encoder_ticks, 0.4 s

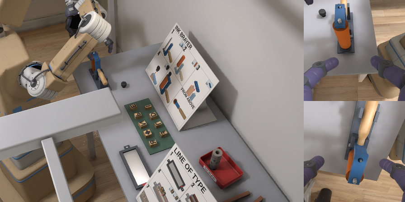R joints 136 14 -114 97 -69 38 1, 400 -143 157, 1 5 -100, -99 15 -1, 81, tips 0 -53 146, 0 45 147. L joints 130 14 -144 85 15 54 -173, 415 27 166, -25 -66 -71, -94 35 0, 46, tips 0 32 146, 0 -31 147. Torso joints 379. Base. Camera -356 -1225 1266, 49 47 -74, 72 -69 4
3593,2209,748,3148,1260,2484,2056,81,0,-53,146,0,45,147,3530,2207,409,3019,2219,2664,74,46,0,32,146,0,-31,147,379,0,0,2048

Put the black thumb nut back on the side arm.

3600,2239,680,3147,1287,2481,1807,58,0,-40,146,0,33,147,3531,2207,409,3020,2219,2664,74,46,0,31,146,0,-31,146,379,0,0,2048
